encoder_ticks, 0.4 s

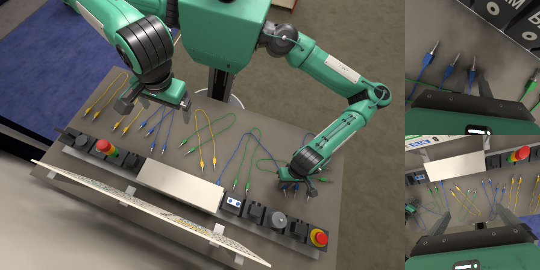R joints 127 11 -100 74 -55 98 -118, 578 9 393, 0 0 -100, 0 -100 0, 110. L joints 49 77 -55 111 68 -79 55, 538 481 22, 24 9 -97, 37 -93 0, 28. Torso joints 566. Base. Camera 784 187 819, -38 -13 -91, -37 93 2
3491,2176,911,2892,1425,3162,708,110,2601,2922,1420,3309,2816,1153,2673,28,566,0,0,2048

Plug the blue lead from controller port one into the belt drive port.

3491,2176,911,2892,1425,3162,708,110,2598,2921,1419,3308,2812,1158,2673,28,566,0,0,2048
